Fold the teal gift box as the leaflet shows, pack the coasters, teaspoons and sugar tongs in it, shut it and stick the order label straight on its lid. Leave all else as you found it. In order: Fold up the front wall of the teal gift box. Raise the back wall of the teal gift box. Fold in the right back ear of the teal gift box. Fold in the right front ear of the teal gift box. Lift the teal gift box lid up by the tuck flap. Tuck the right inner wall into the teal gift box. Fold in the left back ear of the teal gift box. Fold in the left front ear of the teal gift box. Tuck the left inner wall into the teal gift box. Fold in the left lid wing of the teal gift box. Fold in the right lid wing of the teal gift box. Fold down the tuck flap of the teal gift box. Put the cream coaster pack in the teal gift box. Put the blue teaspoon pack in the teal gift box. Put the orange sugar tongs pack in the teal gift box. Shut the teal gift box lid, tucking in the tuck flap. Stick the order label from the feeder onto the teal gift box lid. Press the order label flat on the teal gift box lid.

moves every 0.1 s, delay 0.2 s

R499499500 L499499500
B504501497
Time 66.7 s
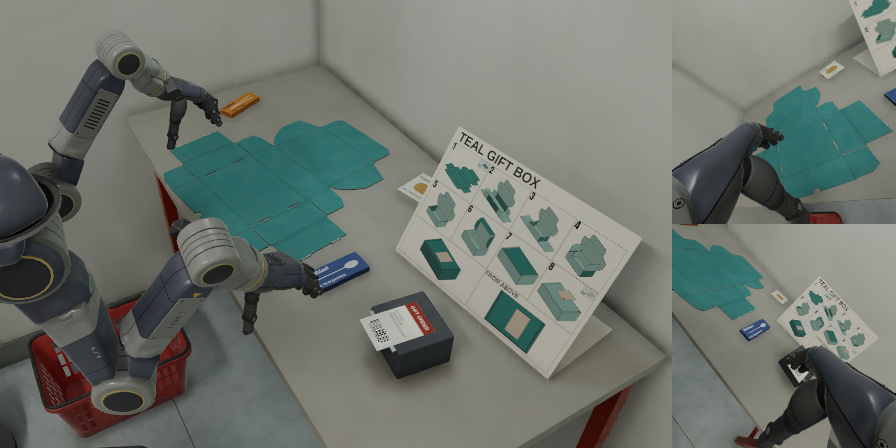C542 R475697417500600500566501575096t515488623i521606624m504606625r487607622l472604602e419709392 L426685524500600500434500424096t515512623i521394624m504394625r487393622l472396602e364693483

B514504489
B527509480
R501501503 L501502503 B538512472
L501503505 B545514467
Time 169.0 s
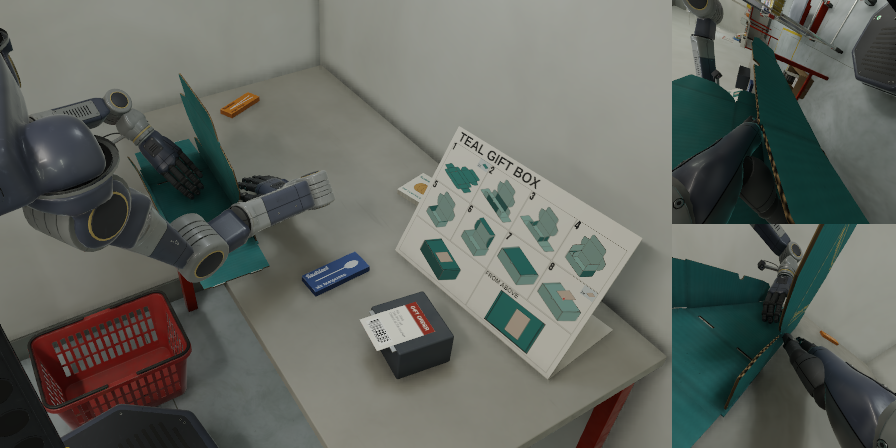C542 R456747529479596516440474575032t557602575i526644597m504653602r483645597l460623585e437694447 L402749566543587526444504583096t514537605i521369606m504369608r488369604l470376585e318693521

R492505495499499500500
R491506495t504498499 Li502521511
R491507495498499499500t504498499
R491508495498499499500 Lt509496502i502522511
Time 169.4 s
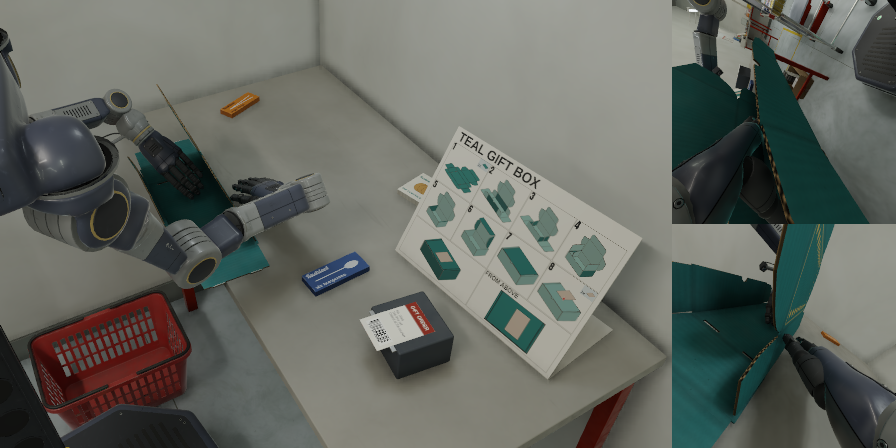C542 R453748527478596516440474576030t556603575i526644597m504653602r483645597l460623585e434696445 L402749566543587526444504583096t514537605i521369606m504369608r488369604l470376585e318694521

R492508496498499500500t507497499
R494507497t503500499 Lt509496503i503522512
R496505498499499499500t500501500
R497504498t498502500
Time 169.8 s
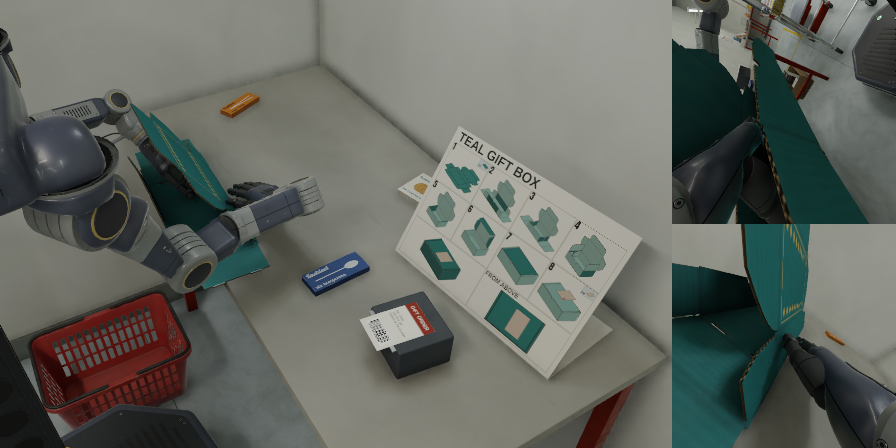C542 R451750526477596514440475576030t556603573i526644597m504653602r483645597l460623585e433697444 L402749566543586526444504582096t513537605i521370607m504369608r488369604l470376585e318694521

Rt501499500
Rt499500500 Lt510495503
hold
Rt499500501
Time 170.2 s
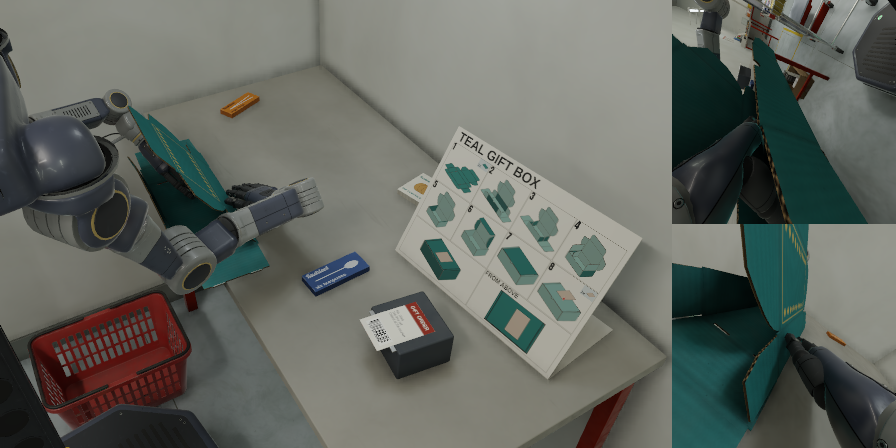C542 R451750526477596514440475576029t553605573i526644597m504653602r483645597l460623585e433698444 L402749566543586526443504582096t513537605i521370607m504369608r488369604l470376585e318694521

R502501501t499500502
R505500503500500499500t498500502
R509498505501500499500t498500502 Li504522511
R510498506502500498500t500499501
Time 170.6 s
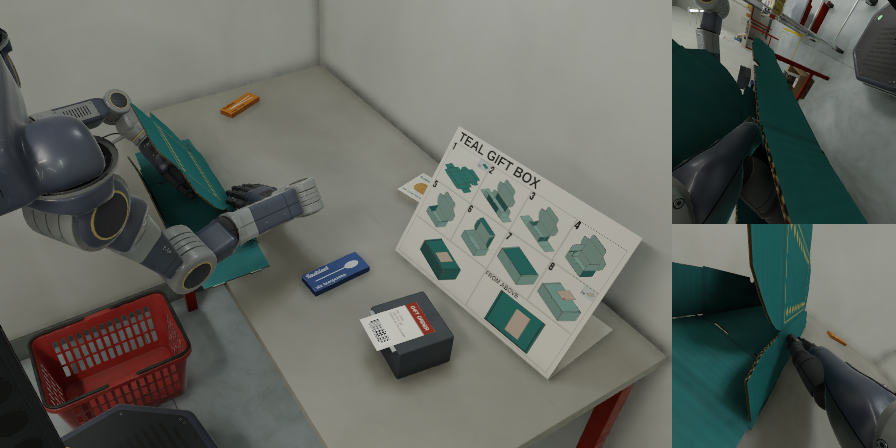C542 R452750526478596514440475576027t550606574i526644597m504653602r483645597l460623585e433697445 L402749566543586526444504582096t513537605i521370607m504369608r488369604l470376585e318694521

R511498506502501498500t502498501
R511500506502502499500
R512501507503503499500t503499501 Li504523511
R512501507503503499500
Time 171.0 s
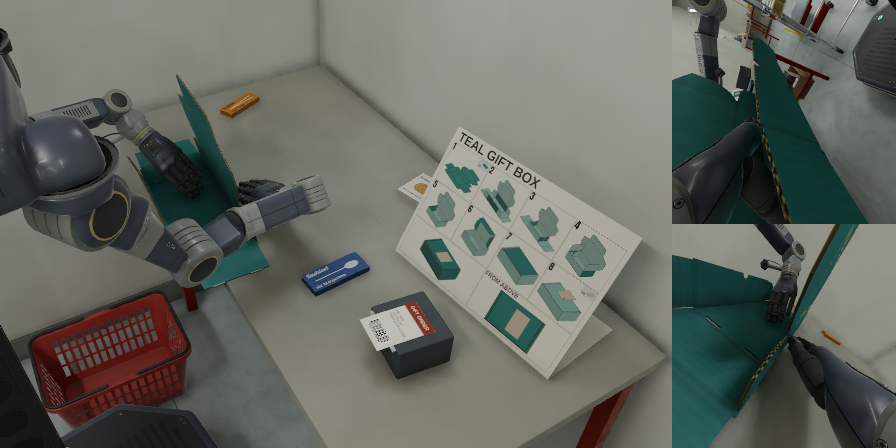C542 R457749529479596517441474576028t548606574i526644597m504653602r483645597l460623585e436695446 L402749566543586525443504582096t513537605i521370607m504369608r488369604l470376585e318694521

R511503506502503499500t501500500
R511504505502504499500t501500500
R510506505502504499500
R509508505502503499500
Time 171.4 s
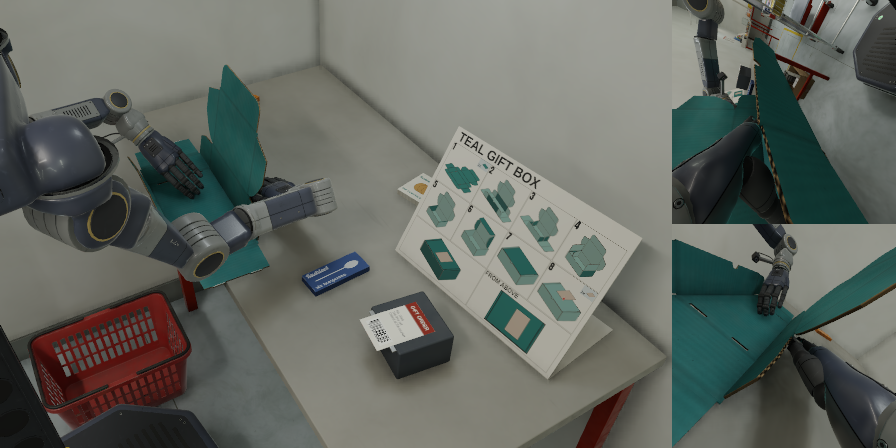C542 R462751532482596522445471578028t549606575i526644597m504653602r483645597l460623585e439693448 L402749566543586525443504582096t513537605i521370607m504369608r488369604l470376585e318694521

R508507504502503499500t503499500
R506505503t505499500
R503503502
Rt504499499
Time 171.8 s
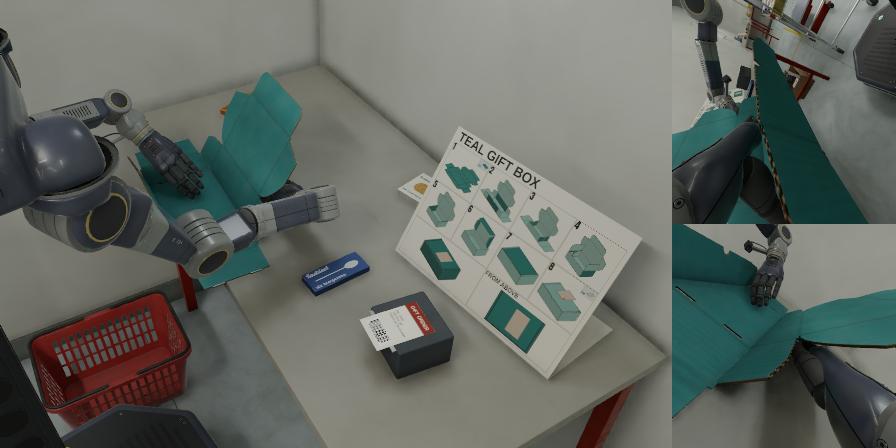C542 R465753533483595525447470580029t552605575i526644597m504653602r483645597l460623585e441692448 L402749566543586525443504582096t513537605i521370607m504369608r488369604l470376585e318694521

Rt504499499
hold
hold
hold
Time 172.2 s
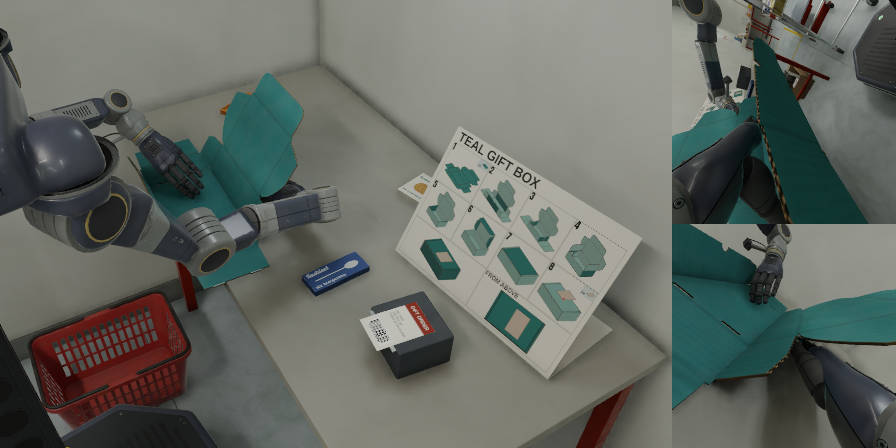C542 R465753533483595525447470580030t555604575i526644597m504653602r483645597l460623585e441692449 L402749566543586525443504582096t513537605i521370607m504369608r488369604l470376585e318694521

R499501502
hold
Li504522510
hold
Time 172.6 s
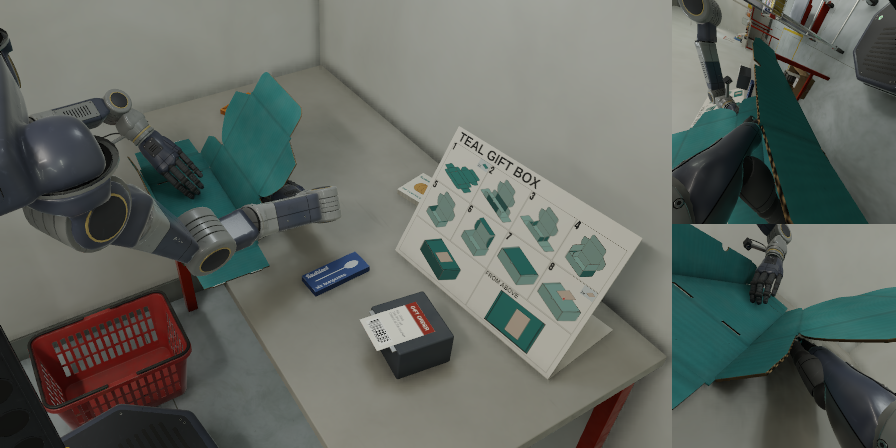C542 R465753533483595525447470580030t556604574i526644597m504653602r483645597l460623585e441691449 L402749566543586525443504582096t513537605i521371607m504369608r488369604l470376585e318694521

hold
R501501497 Lt510494504
R504501492 Li504521511
R508500484t501500499
R511499478
R513500474t500500499
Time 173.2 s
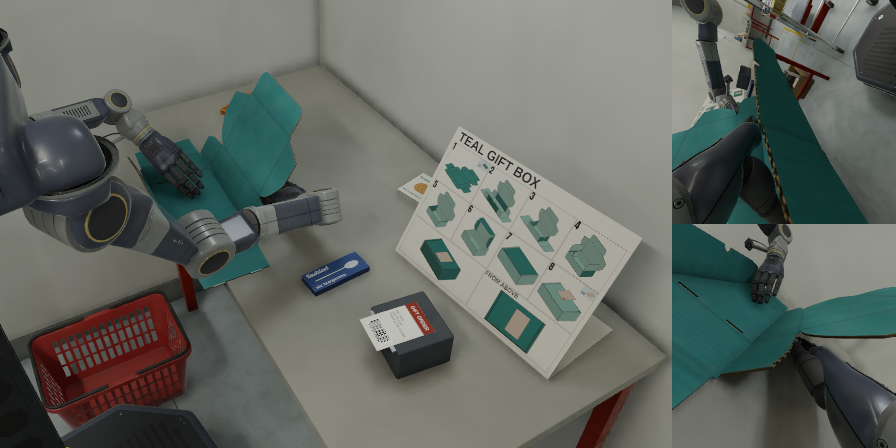C542 R468753528483595525447470580030t556604574i526644597m504653602r483645597l460623585e441693447 L402749566543586526443504582096t513537605i521370607m504369608r488369604l470376585e318694521

R515500473500500500500
R515500473
R513500473t500500501
R511500473500500499500
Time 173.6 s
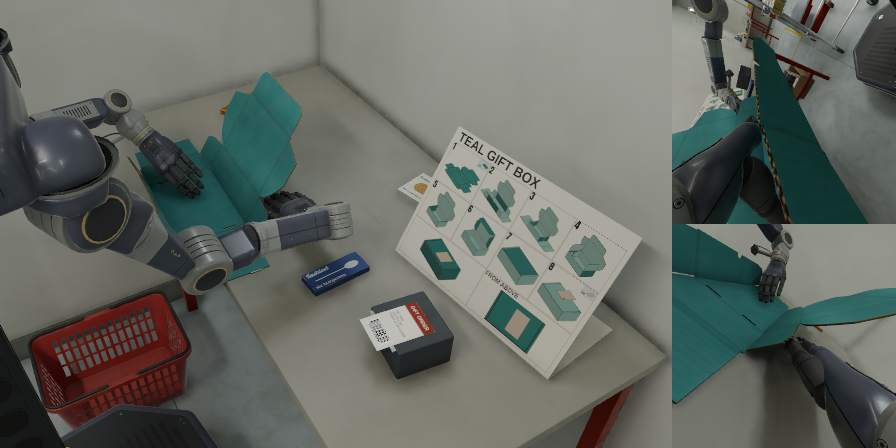C542 R473753518483595525447470580030t555604574i526644597m504653602r483645597l460623585e441697441 L402749566543586526443504582096t513537605i521371607m504369608r488369604l470376585e318694521

R508501474501500498500
R502502478502500497500
R496503482502501495500t501500500
R492501484502501494500
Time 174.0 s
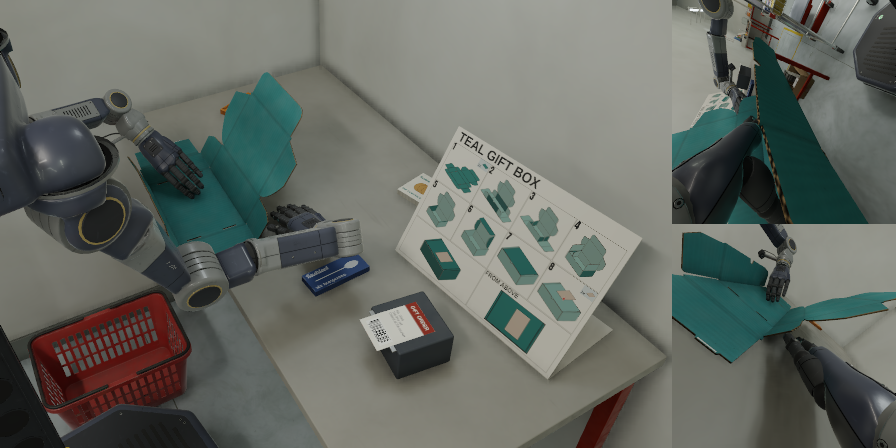C542 R477753506486595527447470579030t556604575i526644597m504653602r483645597l460623585e438701435 L402749566543586526443504582096t513537605i521371607m504369608r488369604l470376585e318694521

R491499486502501494500t501500500
R490495490501501494500t499500500
R490492492501501495500i500498502 Li504521512
R488492493501502495500i501498502
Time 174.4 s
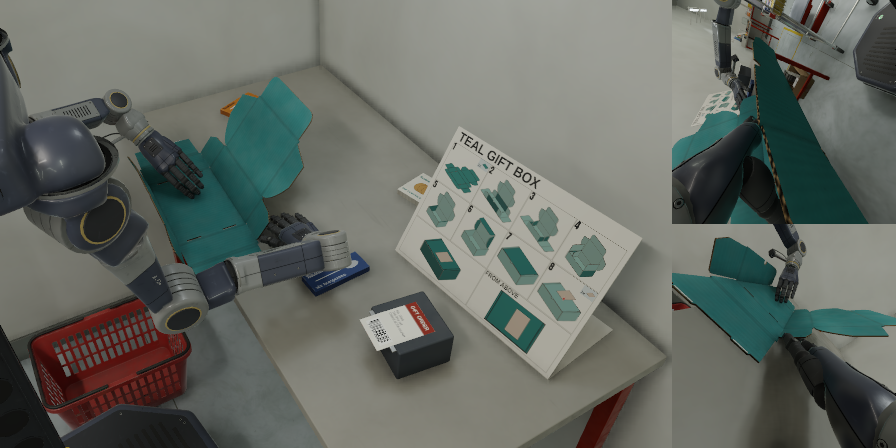C542 R474753500496595530446473579030t556604574i526644597m504653602r483645597l460623585e430706427 L402749566543586526443504582096t513537605i521371607m504369608r488369604l470376585e318694521

R486493494501503495500i501499501
R485493495501503494500i502501498 Li504520511
R484494496502504494500
R484495499503504495500i502502497 Li504520510
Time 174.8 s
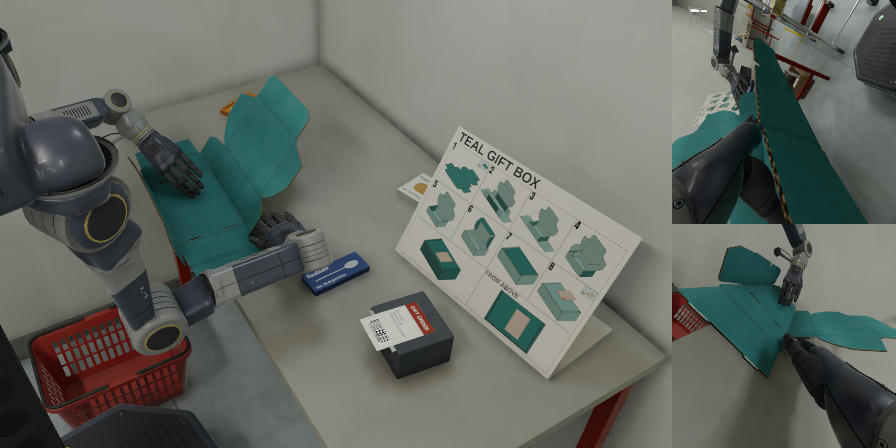C542 R469749497505595532447476581029t556604574i526641600m504653602r483645597l460623585e422709418 L402749566544586525443504582096t513537605i521371608m504369608r488369604l470376585e318694521

R486494502503504495500i502503496
R487493506502505494500
R487493508501505495500i501502498
R489492510501504495500i500501499
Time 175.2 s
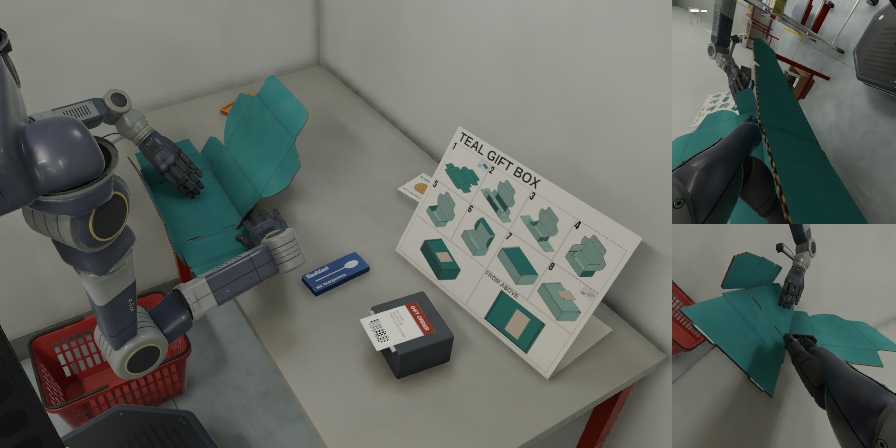C542 R462746498517592534452477585030t556604574i528643596m504653603r483645597l460623585e416710408 L402749566544586525443504582096t513537605i521371608m504369608r488369604l470376585e319694521

R492492513501502495500i500501499 Li505519509
R494493516500501496500i499500501
R495495517499501497500
R496497518498500498500
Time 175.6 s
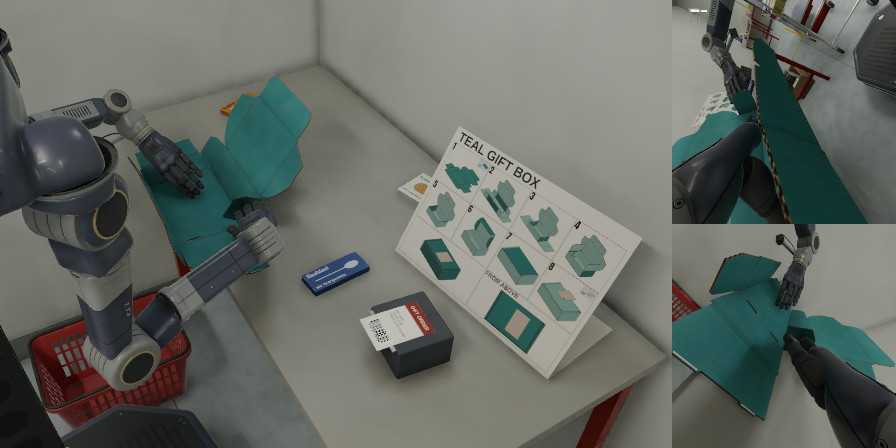C542 R459743502523591534453480586030t556604574i528645595m505652604r483645597l460623585e415710405 L402749566543586525443504582096t513537605i521371607m504369608r488369604l470376585e319694521

R496498518498500499500m500502497
R497500517497500499500i500499500
R497503516497500499500m500502497
R497505516497500500500
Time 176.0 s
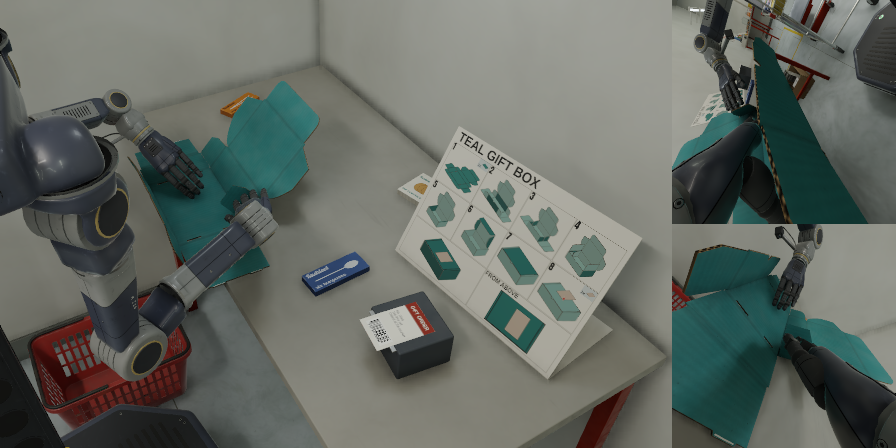C542 R457742509525592531453483587030t556604574i527644597m504653602r483645597l460623585e417710410 L402749566543586526443504582096t513537605i521371607m504369608r488369604l470376585e319694521

R498506516497500501500
R500509515498499502500
R501511513498499502500 Li505519509
R502512511498500503500m500499501
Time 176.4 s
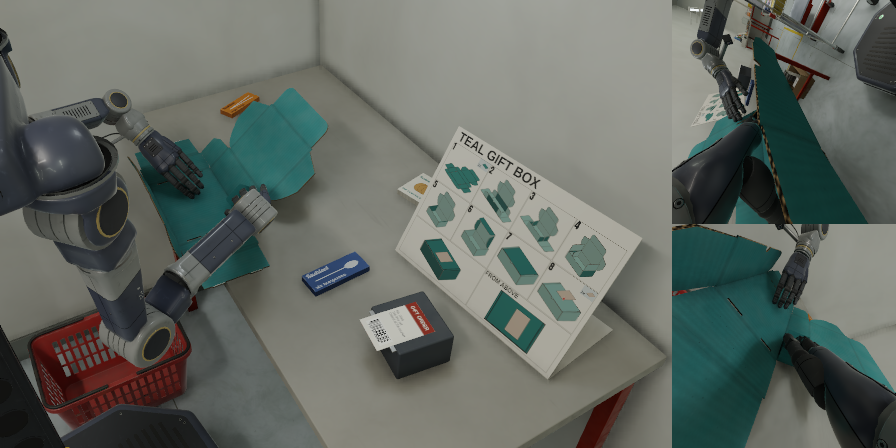C542 R456744516524593528453486587030t556604574i527643596m504654600r482645597l460623585e419709416 L402749566543586526443504582096t513537605i521371607m504369608r488369604l470376585e318694521

R501512510498500503500
R501510507m500499501
R501507504499499501500
Rm500499502 Li505518510
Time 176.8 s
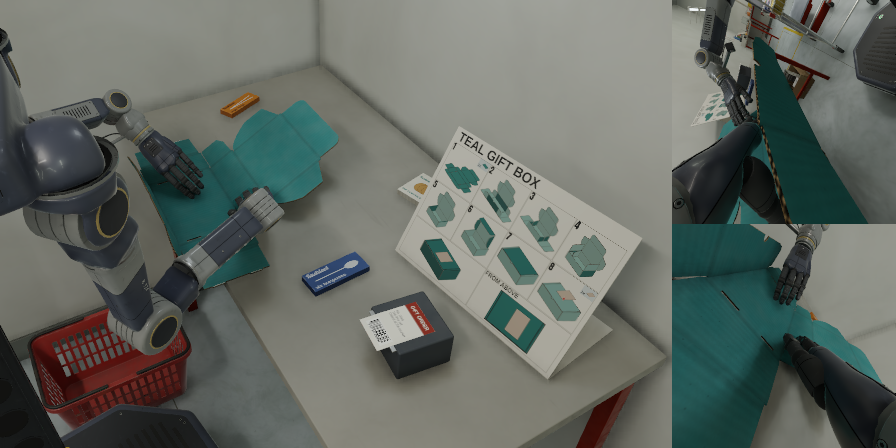C542 R457749519520594526453486587030t556604574i527643596m504654601r482645597l460623585e421708421 L402749566543586526443504582096t513537605i521370607m504369608r488369604l470376585e318694521

R500502501
Lt509494504
hold
Rm501499501
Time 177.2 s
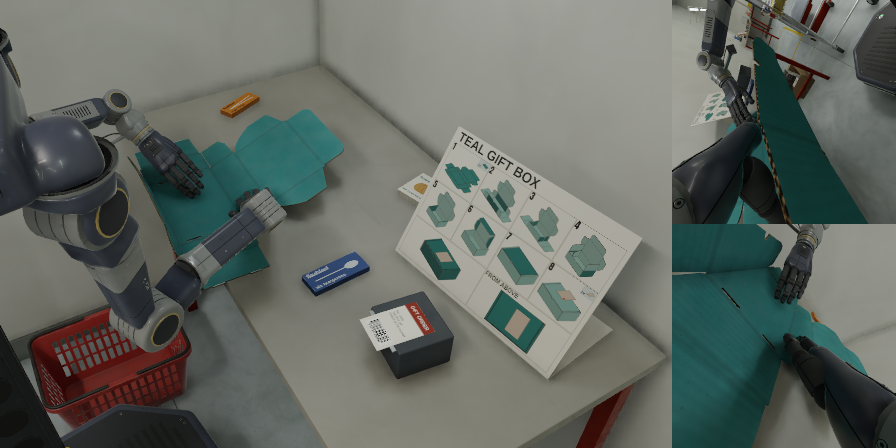C542 R457750520519595526452486587030t556604574i527643596m504654601r483645597l460623585e421708421 L402749566543586526443504582096t513537605i521370607m504369608r488369604l470376585e318694521

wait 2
R500499499499501500500 Li505519511
R499496497m501498502
R498492492500501500500
R497488486500502501500 Lt510495503
R497486482500502501500
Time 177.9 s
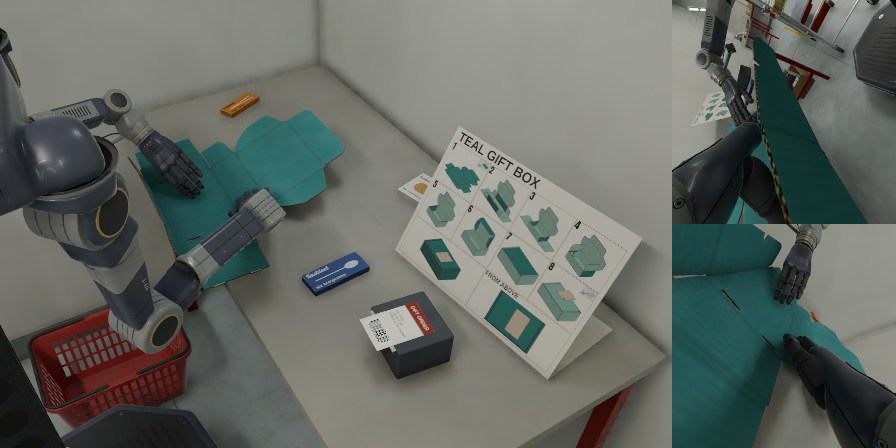C542 R456748518520595526453486587030t556604574i527643596m505653602r483645597l460623585e420709419 L402749566543586526443504582096t513537605i521370607m504369608r488369604l470376585e318694521

R498487481500503502500
R499493479499503504500m500501500
R499498478498504506500m500501499
R500500477497504508500
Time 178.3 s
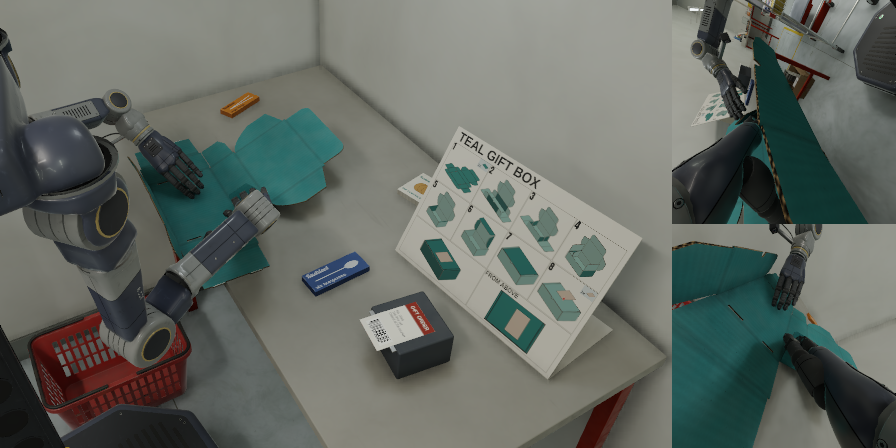C542 R455742510518595526457484589029t556604574i527643596m505652603r483645597l460623585e418710412 L402749566543586526443504582096t513537605i521370607m504369608r488369604l470376585e318694521

R500500476497504509500
R495500476497505509500
R490501475497505509500m500499500
R485500475497505510500
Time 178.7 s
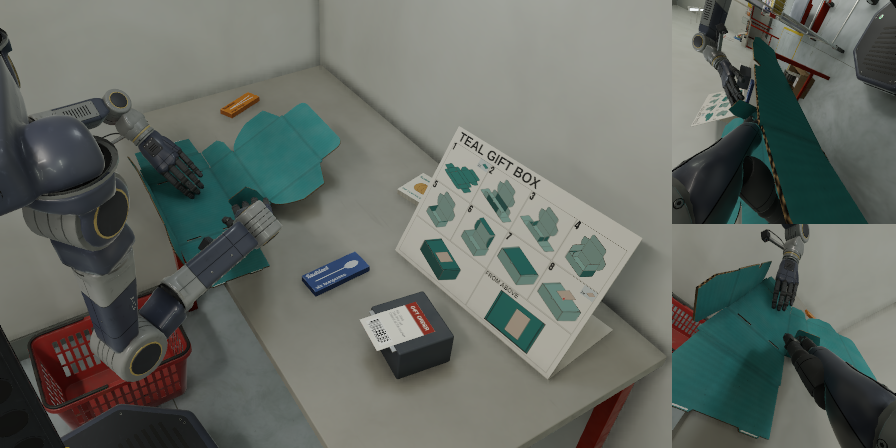C542 R454742498507598521466483592028t556604574i527643596m505650606r483645597l460623585e415710406 L402749566543586526443504582096t513537605i521370607m504369608r488369604l470376585e318694521

R481499475497505511500m500504495 Li505518510
R480500474497505511500
R480501474497505510500 Lt509496503
R481500475497505510500e492494471
